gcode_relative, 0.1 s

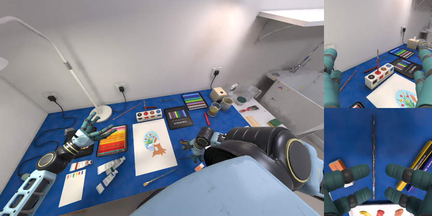R 201 -329 57, 3 5 -100, 91 -41 1, 17, tips 19 -17 109, 19 16 109, -19 16 109, -19 -16 109. L 521 25 295, 38 -93 0, -93 -38 0, 112, tips 19 66 131, 19 -66 131, -19 -66 131, -19 66 131. Base. Head -34 49. Camera 116 -45 740, 54 -37 -75, -56 -83 0

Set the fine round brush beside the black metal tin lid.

T1 G91 G1 X-2.7 Y-0.3 Z-5.2 A-0.5 B0.4 C-0.1 S16.8
